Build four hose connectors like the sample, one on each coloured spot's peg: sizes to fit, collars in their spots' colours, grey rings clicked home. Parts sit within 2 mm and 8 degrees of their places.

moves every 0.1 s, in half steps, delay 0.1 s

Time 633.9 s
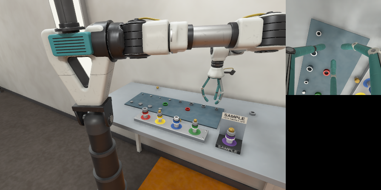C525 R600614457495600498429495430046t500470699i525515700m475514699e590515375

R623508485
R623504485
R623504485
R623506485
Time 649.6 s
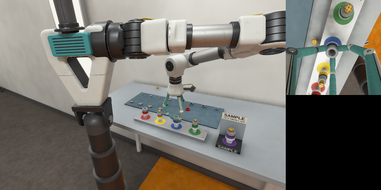C525 R539621428498600499429498430025t500477698i516507698m485507697e588515369

R499514498
Ri472480486
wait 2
R499510498
R499506498
R498502496
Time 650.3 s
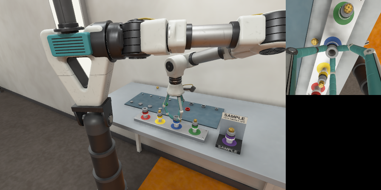C525 R539621428498600499429498430025t500477698i516507697m485507697e588515369

R498500496
R498498496
R498496496
R499494498
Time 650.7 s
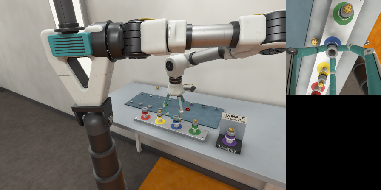C525 R539621428498600499429498430025t500477698i516507698m484507697e588514368

R497494499
hold
hold
hold
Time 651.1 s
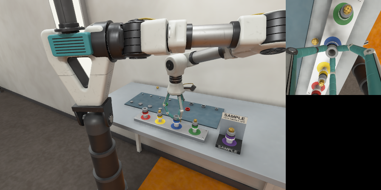C525 R539620428498600499429497430025t500477698i515507698m484507697e588514368

R497502499
R497504499t500527490i473480487m525480488
hold
R497504499
R497504499
hold
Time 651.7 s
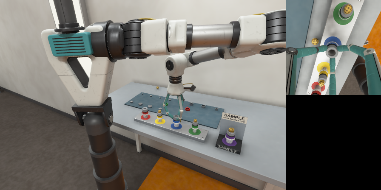C525 R539620428498600499429497430025t500477698i515507698m484507698e588514368

hold
hold
Rt500521493i480484491m520485491
Rt500507498i493494498m507495498
Rt500499500i501500500m499500500
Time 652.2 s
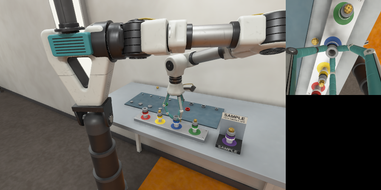C525 R539621428498600498429497430026t500477698i516507698m484507698e588514369

Rt500499500i501501500m499500500
Rt500499500i501501500m498500500
Rt500498500i501501500m498501500
Rt500494500i506504500m494504500
Rt500493501i509506501m492506501
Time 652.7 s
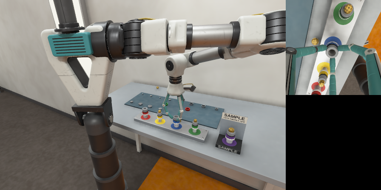C525 R539621428498600499429497430031t500474698i518509698m481508698e588514369

Rt500496501m494506501
Rt500500501i504503501
Rm499502500
Ri501501500m499501500
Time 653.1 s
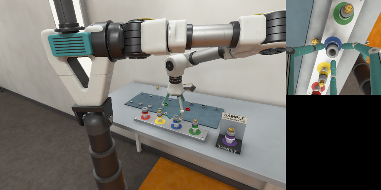C525 R539621428498600499429497430048t500469699i526515699m474515699e588514369

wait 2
R496496497
R497490499t500499500
R498478501500496500500
R502470504500492500500
R508466516500488500500
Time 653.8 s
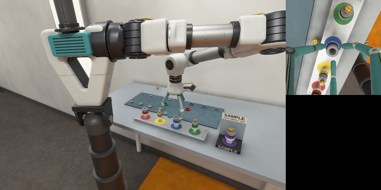C525 R539619428498600499429497430050t500468699i527515699m473516699e588514368

R515470533498486501500
R523480551499484503500
R527492560499484503500t500503500i498499500m502499500
R527510560499484503500t500505500i496498500m504498500
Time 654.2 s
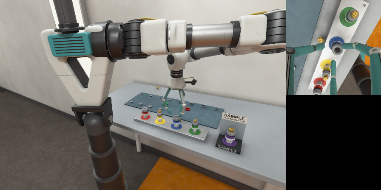C525 R541614432497600498434497425050t500468699i527515699m473516699e588514368

R525526552499484503500t500505500i496498500
R517542536501484502500t500505500i496498500m504498500
R509552518501488502500t500502499
R503552505500492500500t500511497i486492496m513492496
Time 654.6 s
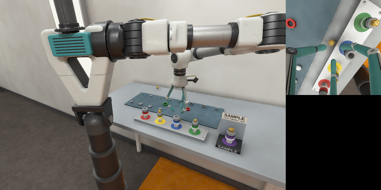C525 R546617442496600497442495419040t500474699i523513699m477513699e589516375

R499546498t500501500i498499500m501499500
R499536498t500508498i491495497m509494497
R499524498t500495502i506503502m495503502
R498514496
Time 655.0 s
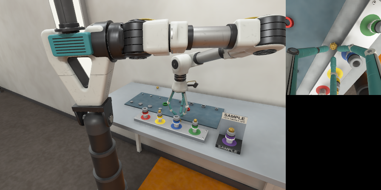C525 R547625443495600496444494417025t500480698i516509698m484509698e590517378

R496508497
hold
hold
hold
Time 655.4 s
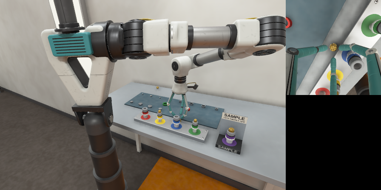C525 R547626443496600496444495417033t500476700i520511699m481511699e590517379

R499502498t500502500i499500500m501499500
R497506499t500505499i495497499m505497499
R497510499t500502500i499500500m501500500
R497514499t500504499i495497499m505498499
R497518499t500499501i501501501m498501501
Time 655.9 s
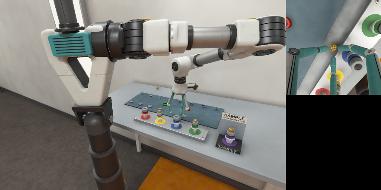C525 R547627443496600496444495417027t500480699i517510699m483510699e590518380

R497520499
R497520499
R499518498t500499500
hold
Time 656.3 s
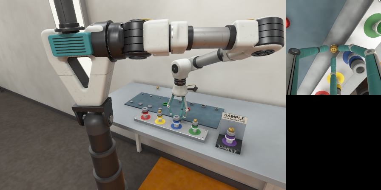C525 R547630443496600496444495417028t500479700i518510700m482510699e590518381

R497508499i501500500
R497506499
hold
hold
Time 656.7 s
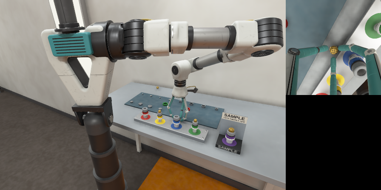C525 R547632443496600496444495417030t500479700i518510700m482510700e590519382

hold
R497502499
R497506499
R497508499
R497510499
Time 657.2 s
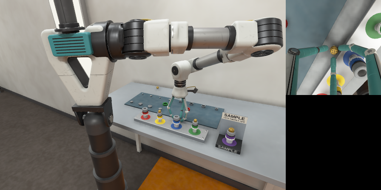C525 R547632443496600496444495417030t500479700i519510700m482510700e590519382

R497510499
R497510499
R496508497
R498508496
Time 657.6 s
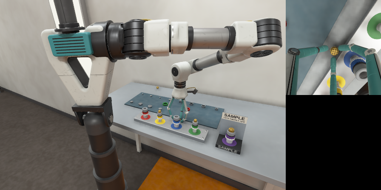C525 R547634443496600497444495417030t500479700i519510700m482510700e590519383

hold
hold
hold
Rt500504500i497499500m502499500
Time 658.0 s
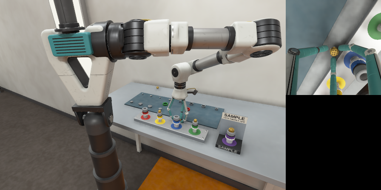C525 R547634443496600496444495417030t500479700i519510700m482510700e590519383

Rt500506500i495498500m504498500
Rt500501500i499500500m501500500
Rt500507498i491495497m509495497
Rt500501500i498499500m502499500
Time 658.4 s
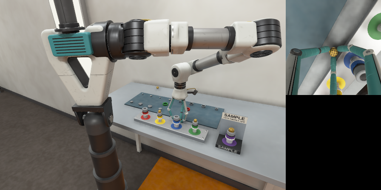C525 R547634443496600496444495417023t500482700i515509700m484509699e590519383

Rt500505499i494496499m505497499
Rt500509497i490494496m510494496
Ri489493495m511493495
Rt500506498i492495497m507496497
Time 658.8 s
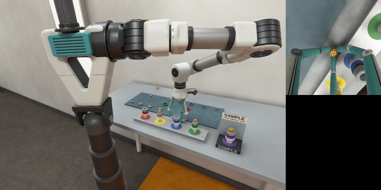C525 R547634443496600496444495417018t500485699i513508699m487508699e590519383

Ri493496497m506496498
hold
Ri492495497m507496498
hold
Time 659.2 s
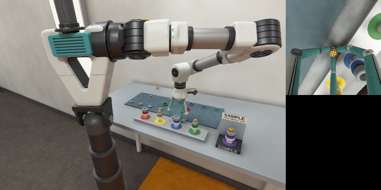C525 R547634443496600496444495417018t500485699i513508699m487508699e590519383

R497500499t500507498i491494497m509495497
R497494499i492494497
R496488497
R496476497m508495497
R498462496
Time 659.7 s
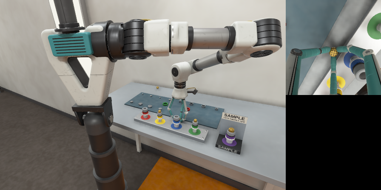C525 R547633443496600496444495417018t500485699i513508699m487508699e590519383

R499446498
R497432499
R497420499
R497414495
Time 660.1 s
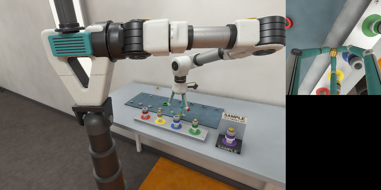C525 R547624443496600497444495417018t500485699i513508699m487508699e590517379

R490422476
R481436456
R475460439
R473480435
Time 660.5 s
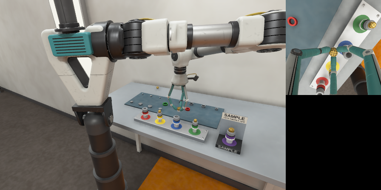C525 R545612439496600497444495417018t500485699i513508699m487508699e589514372

R474498442e492492455
R475506452
R481510469
R488512481
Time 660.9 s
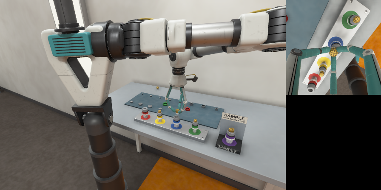C525 R542611430496600497444495417018t500485699i513508699m487508699e587512364

R495510491
hold
R498504496
hold
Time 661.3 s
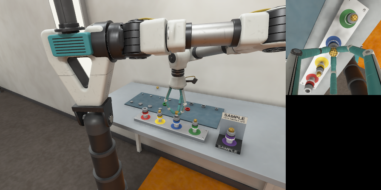C525 R541613429496600497444495417018t500485699i513508699m487508699e587512364

hold
R496502500
R495504498
R495506498
R495508498
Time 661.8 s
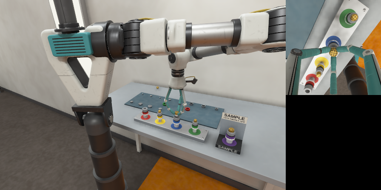C525 R541613429496600496444495417018t500485699i513508699m487508699e587512364

hold
hold
hold
hold
R497502499
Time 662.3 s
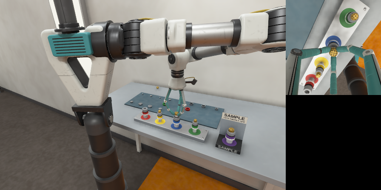C525 R540614429496600496444495417018t500485699i513508699m487508699e587512365

R496504500
R498506501
R498510501
R499512498
R497514499t500506498i492496497
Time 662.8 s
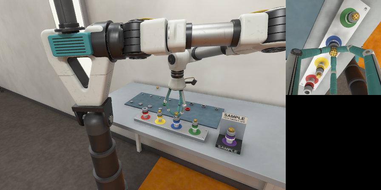C525 R540615429496600496444495417018t500485699i513508699m487508699e587513365

R496512497
hold
R496506497i491494497
hold
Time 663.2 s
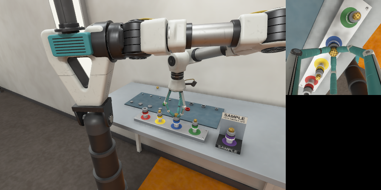C525 R540616429496600496444495417018t500485699i513508699m487508699e588513366

R499504498
hold
hold
hold
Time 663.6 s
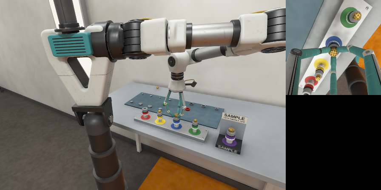C525 R540617429496600496444495417018t500485699i513508699m487508699e588513366

Rt500505499i493496498m507496498
Rt500502499i498499499m502499499
Rt500499500i501500500m499500500
Rt500499500i501501500m499501500
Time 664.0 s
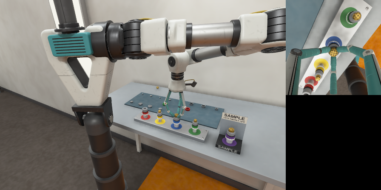C525 R540617429496600496444495417019t500485699i513509699m486508699e588513366

Rt500498500i501501500m499501500
Rt500497500i502501500m498501500
Rt500494500i505502500m495503500
Rt500493500i506503500m494503500
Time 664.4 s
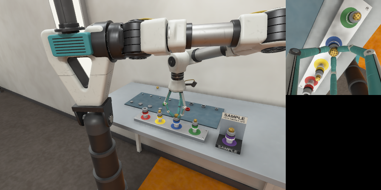C525 R541617429496600496444495417024t500481699i516510699m484510699e588513366

hold
Ri503501500
hold
Rm499500501
Rt500499501
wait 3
R495492498
